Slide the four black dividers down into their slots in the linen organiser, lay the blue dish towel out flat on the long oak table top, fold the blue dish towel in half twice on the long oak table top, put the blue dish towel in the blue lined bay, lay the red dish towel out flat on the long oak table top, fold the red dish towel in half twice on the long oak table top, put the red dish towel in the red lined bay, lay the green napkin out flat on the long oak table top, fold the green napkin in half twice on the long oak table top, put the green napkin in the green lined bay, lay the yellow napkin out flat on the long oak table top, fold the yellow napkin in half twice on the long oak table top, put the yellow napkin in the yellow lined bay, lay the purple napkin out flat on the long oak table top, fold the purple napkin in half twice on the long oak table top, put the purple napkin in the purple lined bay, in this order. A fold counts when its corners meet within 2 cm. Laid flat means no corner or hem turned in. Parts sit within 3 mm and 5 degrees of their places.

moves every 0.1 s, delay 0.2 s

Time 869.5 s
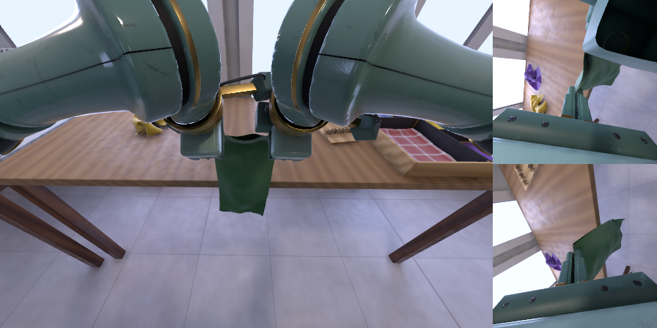C542 R515547321496573568496568426003e587524294 L489547320504574567503567426002e417524294 E500542

Re499500500
hold
hold
hold
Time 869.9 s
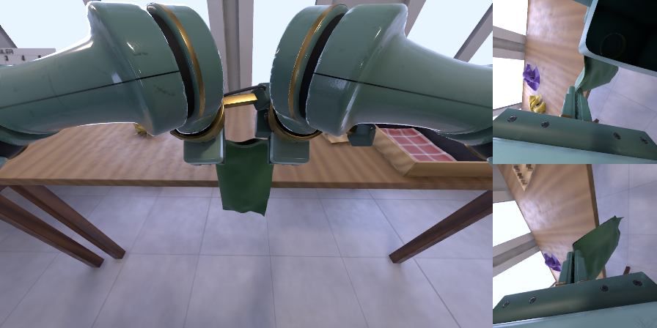C542 R515549321496574568496567426003e587525294 L489548320504574567503567426002e417525294 E500542

hold
hold
hold
hold
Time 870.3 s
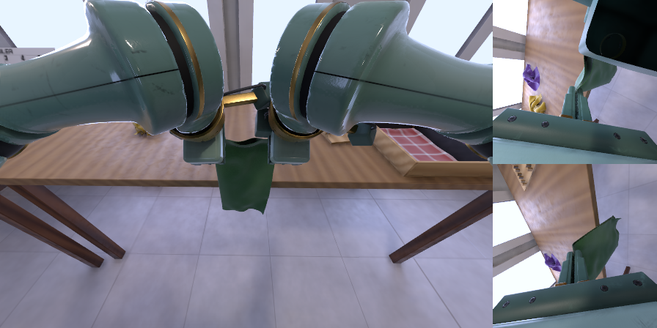C542 R515549320496574568496568426003e587525294 L489548320504574567503567426002e417525294 E500542

hold
hold
hold
hold
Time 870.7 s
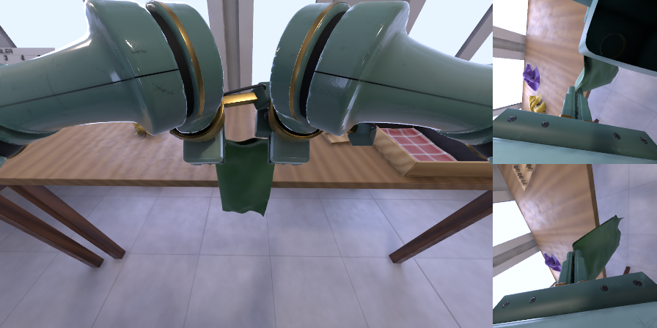C542 R515549320496574568496568426003e587525294 L489548320504574567503567426002e417525294 E500542

hold
hold
R500501503 L500501503
R500504507 L500503508
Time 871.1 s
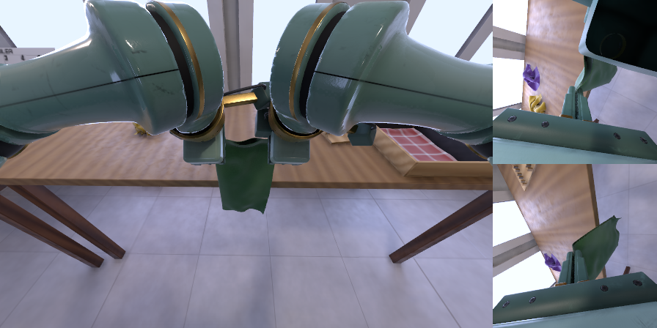C542 R515549320496574568496567426003e587525294 L489548320504574567503567426002e417525294 E500542

R500508515 L500508515e501520503
R500511521501500500500 L500511520501500500500e502527503
R500512523 L500512524e503529503
R500512524502500500500 L500513526502500500500
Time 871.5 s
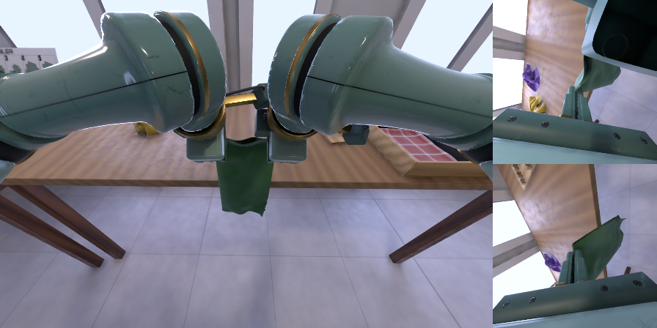C542 R515551324496574568496567426003e587529295 L489550324504574567503567426002e417530295 E500542

R500513525 L500513526
R500512525 L500512526
R500510525502500500500e494525500 L500510526502500500500
R500510525 L500510526
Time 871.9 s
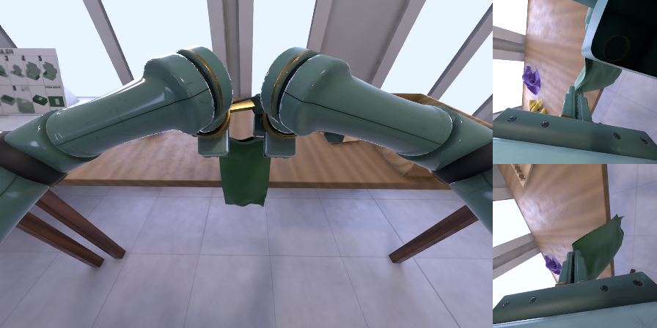C542 R515557335496573569496569427003e586540296 L489557335504573568503568427002e419542296 E500542

R500508526502500500500 L500508527503500499500
R500505528503500500500 L500506527503500499500
R500504528504500500500 L501504527503500500500
R500503527 L501502528503500500500
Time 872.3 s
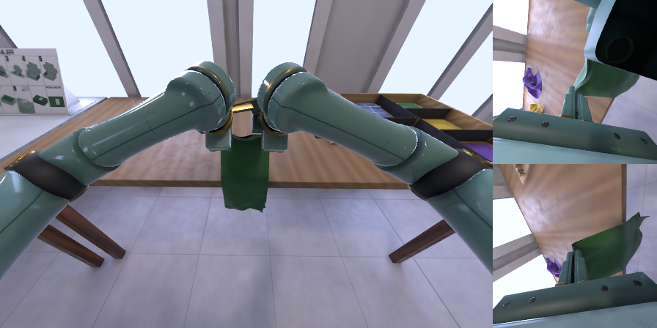C542 R515562347496572570496570428003e583549296 L489562348504572569503569428002e422551296 E500542

R500502529503500501500 L501502529504500500500
R500501530504500501500 L500501529504500500500
R499501530504500500500 L499501529504500499500
R499500529504500500500 L500501529504500499500
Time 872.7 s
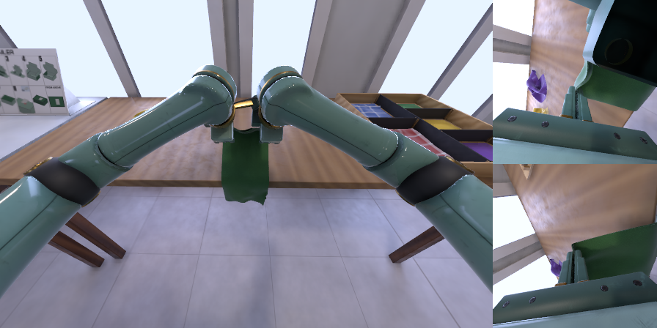C542 R515564360496569572496572431003e580553296 L489564360503569572503572431002e425554296 E500542

R500499529504500500500 L500501528504500500500
R501499529504500501500 L500499528504500500500
R500499527505500501500 L500498527504500499500
R500498525505500500500 L500498526504500499500
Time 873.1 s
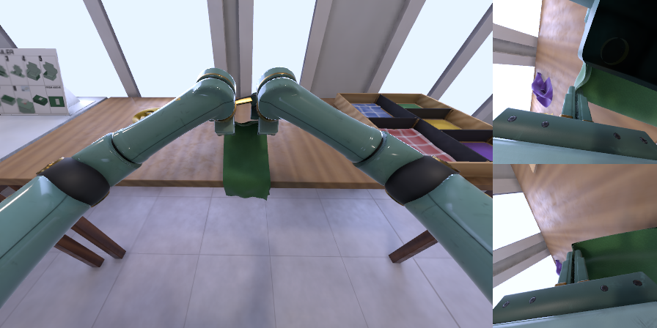C542 R515565373497566575496575434003e576553297 L489565373503566575504575434002e429554297 E500542

R500498519 L501498519504500500500
R500497512 L501497512
R500497505502500501500 L501497505
hold
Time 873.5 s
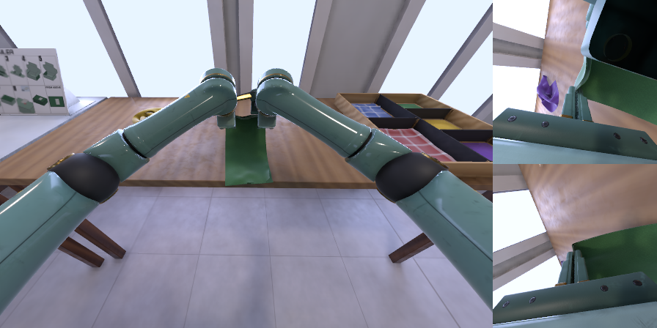C542 R516565384497562578496578438003e572552298 L489565384503562578504578437002e433553298 E500542

hold
R500499500
hold
hold
